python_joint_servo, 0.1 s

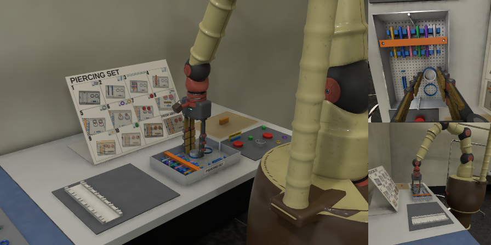R joints -2 16 45 92 0 26 84, 536 19 28, 0 0 -100, 99 14 0, 42. Torso joints 298. Base. Camera -428 726 605, 77 -52 -37, -56 -83 2
arm.servo_j([-0.037, 0.285, 0.791, 1.602, -0.003, 0.461, 1.468])
arm.gripper.move(0.042)
torso.move(0.298)
base.move(0.000, 0.000, 0.000)

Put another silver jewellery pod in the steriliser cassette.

arm.servo_j([-0.036, 0.263, 0.783, 1.613, -0.003, 0.479, 1.467])
